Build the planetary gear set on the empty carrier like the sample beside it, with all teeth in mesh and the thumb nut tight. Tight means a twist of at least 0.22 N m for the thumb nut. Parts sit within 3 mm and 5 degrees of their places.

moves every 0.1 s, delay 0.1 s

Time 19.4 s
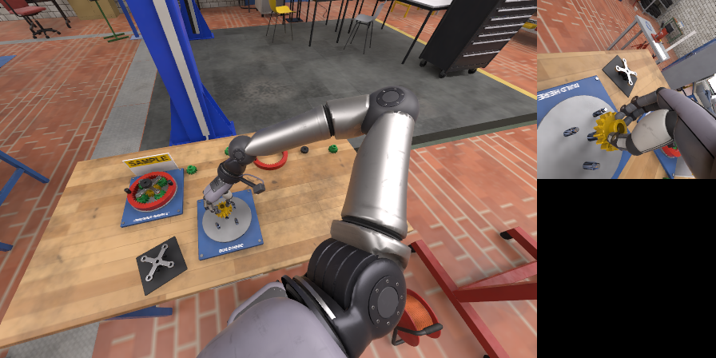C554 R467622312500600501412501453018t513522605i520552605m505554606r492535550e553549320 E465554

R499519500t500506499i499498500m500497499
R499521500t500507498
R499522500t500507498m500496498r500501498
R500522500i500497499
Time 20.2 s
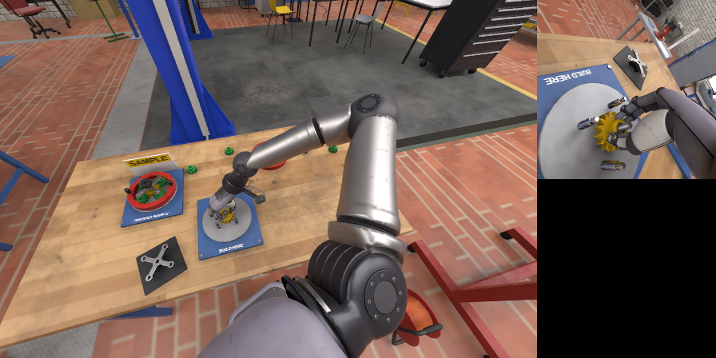C554 R467636313500600501412500453017t513523605i520551605m505554605r492535550e549553322 E465554

Rm500495499
Ri499496499r500501498
Rt500508498i500497499
Rt500505499i500498499m500496499r500500499
Rt500502500i500499500m500499500r500499501
R500498500t500499500i500501500m500501500
R500489499500501500500t500498500i500503500m500503500
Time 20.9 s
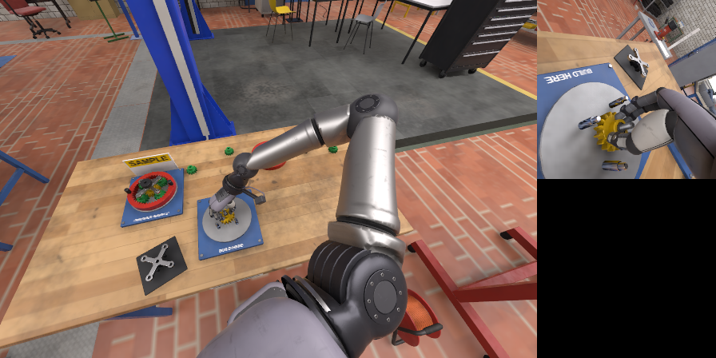C554 R467636313499600502412500453018t513522605i520551605m506554606r492535548e549553323 E465554

R498477501500504500500t500497500i499504500m500504500
R490463509500512500500t500496500i499505500m500504500e505480492
R481455520500522499500t500489500i500513500m500511500r500499503e496470490
R467458537500534499500t500486500i500517500m500515500r500499504e478461489
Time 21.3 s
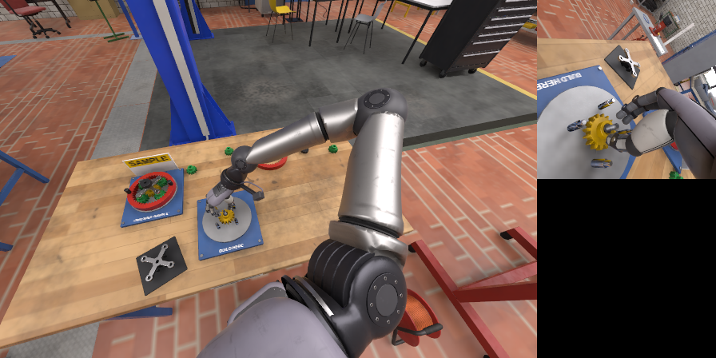C554 R466628314500600502409500460026t513519605i519556605m506558606r492535549e551550321 E465554

R456468551500544499500r500499505
R451480559500550500500t500494499m500507499r500500504
R450488560500553500500
R451493560501554501500
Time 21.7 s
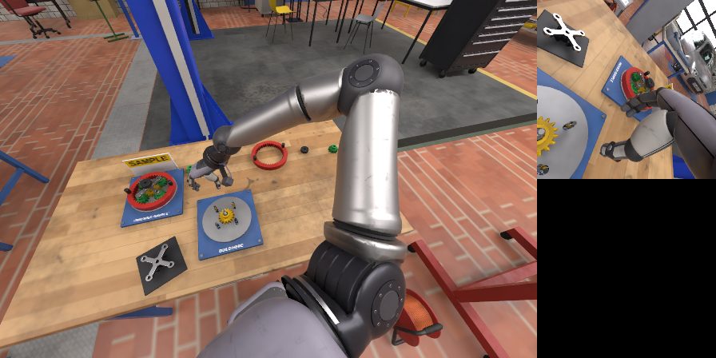C554 R452618330502600500400502508052t513507605i519572605m506572605r492534554e538536317 E465554

R451497560502554501500r500500501
R450502560502554501500
R449508560502554501500
R450521555502550501500
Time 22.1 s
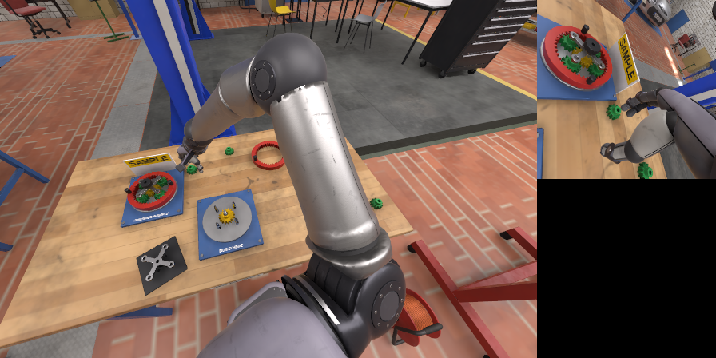C554 R437618351503600498424503564053t513507604i519572605m506572605r492534555e507527306 E465554

R454533546502544501500
R466539529502532501500
R479537514502522501500
R490526504
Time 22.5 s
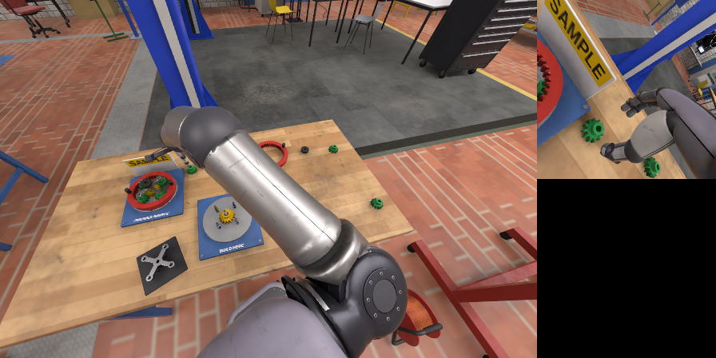C554 R424628365501600498462502592053t513507604i519572605m506572605r492534555e482545299 E465554

hold
R500505499501502500500
hold
hold
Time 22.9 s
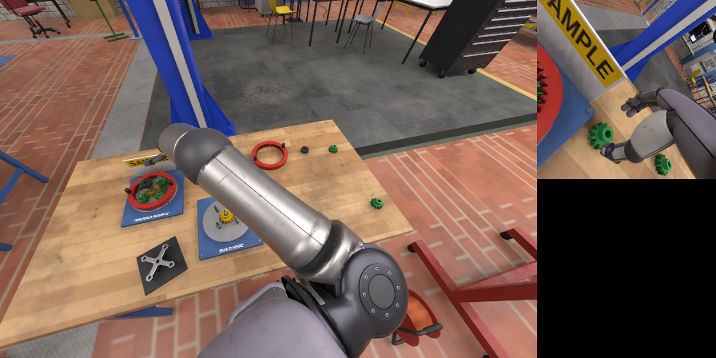C554 R422633366501600499468501595053t513507604i519572605m506572605r492534555e477553298 E465554

hold
R502506498t500510500i500492500m500492500
R503513497t500513500i500489500m500488500
R504517496t500513500i500489500m500488500
R503517496t500510500i500488500m500488500
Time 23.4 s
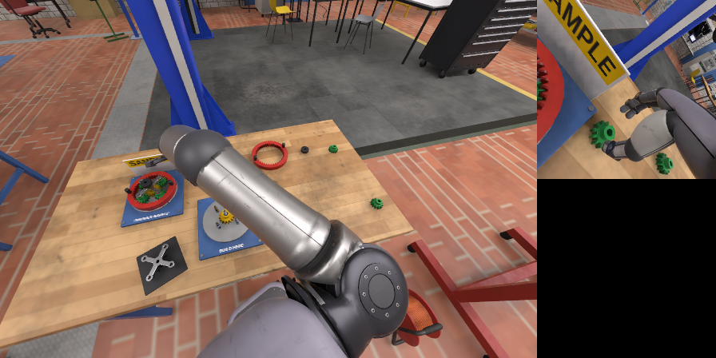C554 R422635366501600500469501595040t513513604i519566606m506566605r492534555e476554298 E465554

R502514497t500509500i500489500m500489500
R500510498t500507500i500494500m500495500
Rt500503500i500495500m499500500
Rt500498500i500499500m500499500
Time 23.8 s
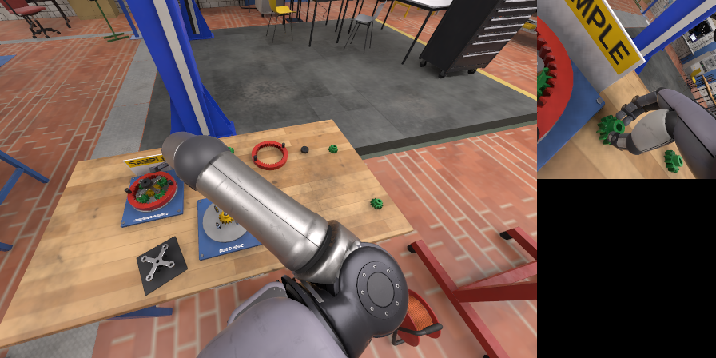C554 R423640365501600500469501595017t513524604i519554606m506554605r492534555e475557298 E465554

Rt500504499i500496499m500496499r500500499
Rt501511497i499493498m500491498r500500497
Rt501515495i499492497m499491496
Rm499492497
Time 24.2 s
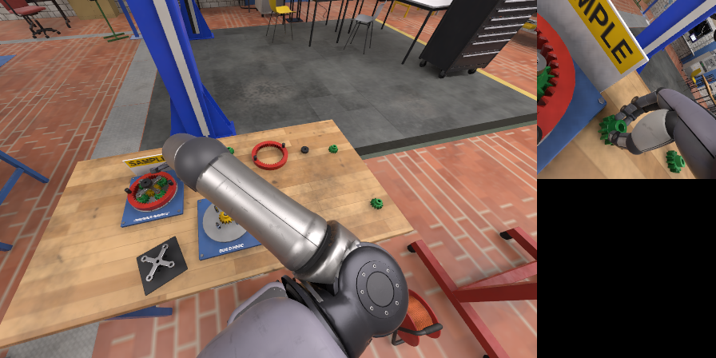C554 R423641365501600500469501595014t513525604i519551605m506553605r492534555e475557298 E465554

Rt501512496i500494498r500500498
Rt500509497i500496499m500494498r500500498
Rr500500498
Rr500500498
R500496499r500500498
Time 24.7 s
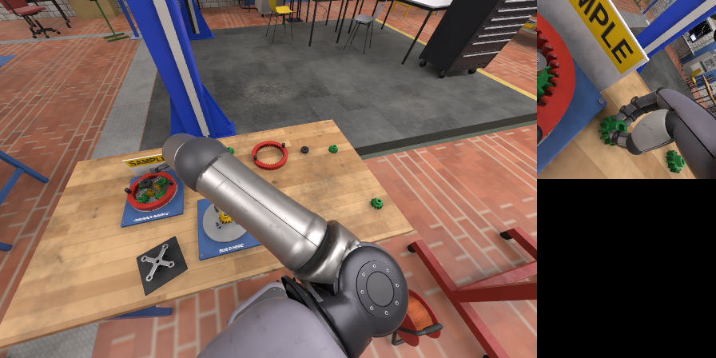C554 R423641365501600500469501595012t513526604i520549605m505552605r492534551e475557298 E465554

R500492500
R501486500r500501498
R501483500
R501485499
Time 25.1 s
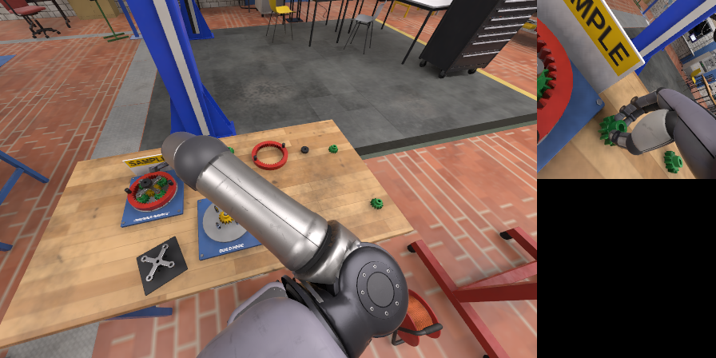C554 R423639365501600500469501595012t513526604i520549605m505552605r492534549e476556298 E465554

hold
Rr500501499
hold
hold
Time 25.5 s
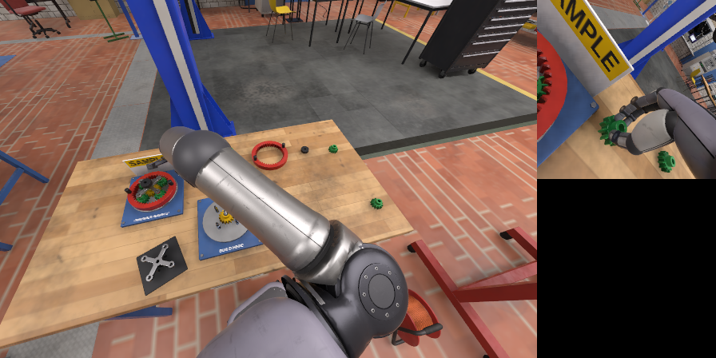C554 R423636365501600500469501595012t513526604i520549605m505552605r492536548e476553297 E465554

hold
hold
R501498499
hold
hold
R501499499
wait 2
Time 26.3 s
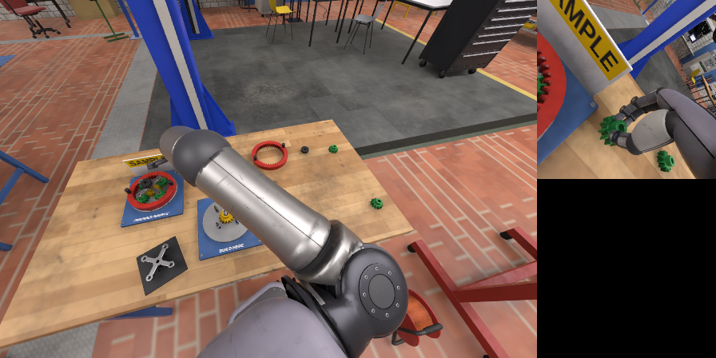C554 R423636365501600499469501595012t513526604i520549605m505552605r492536547e476553297 E465554

R502489498500497500500
R504479495500492500500
R513466485500483500500
R524461473500474500500
R537464458500463500500t500510497i499496499m500493497
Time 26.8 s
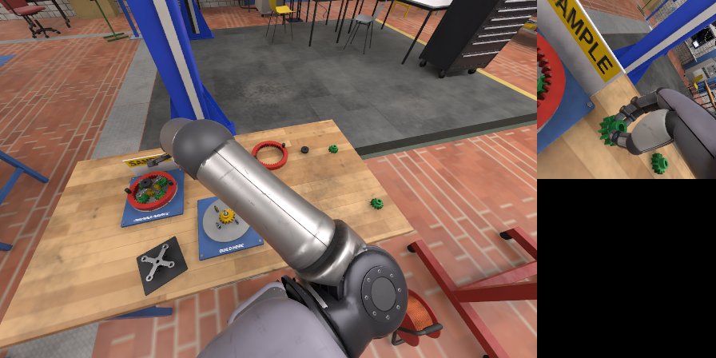C554 R425631364501600500461501592012t513526604i520549605m505552605r492536547e479547297 E465554

R546473446499455500500t500512497i499495499m500492497
R550482439499448500500t500513496i499494498
R550489437499445501500t500514496m499491496
R550493436499443501500m499492496e621514549
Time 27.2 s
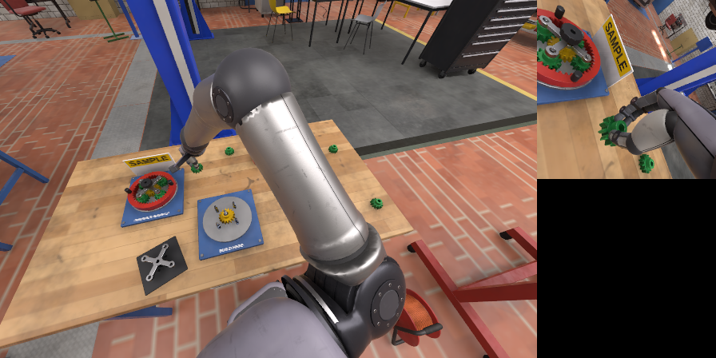C554 R439621350502600500425502566012t513526604i520549605m506552605r492536547e501527302 E465554

R550495437499443501500t501513496i499496498e622540547
R552497439500444501500
R553499441500446501500t501512497i499497499m500493497
R552502442500452501500t501513496i499496499m500492497
